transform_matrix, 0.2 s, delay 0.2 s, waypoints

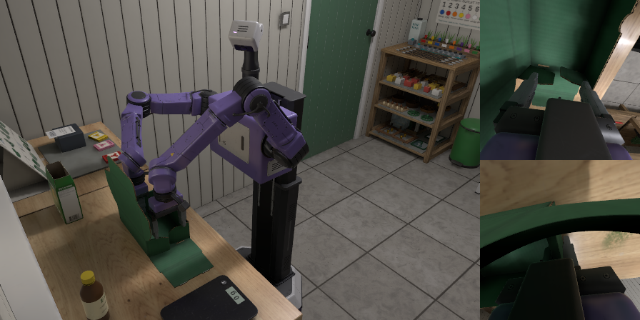R 504 -59 19, 0 0 -100, -1 -100 0, 15. L 501 162 83, 0 0 -100, -100 2 0, 85. Base. Camera 903 1035 904, -53 -67 -52, -79 61 1
right matrix: 1.000 -0.014 0.005 0.504 -0.014 -1.000 0.002 -0.059 0.005 -0.002 -1.000 0.019; gripper: 0.015
left matrix: -0.019 -1.000 0.001 0.501 -1.000 0.019 0.002 0.162 -0.002 -0.001 -1.000 0.083; gripper: 0.085
base: 0.000 0.000 0.000

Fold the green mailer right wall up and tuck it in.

right matrix: 1.000 -0.021 0.002 0.506 -0.021 -1.000 -0.004 -0.059 0.002 0.004 -1.000 0.011; gripper: 0.038
left matrix: -0.023 -1.000 -0.003 0.503 -1.000 0.023 -0.003 0.162 0.003 0.003 -1.000 0.072
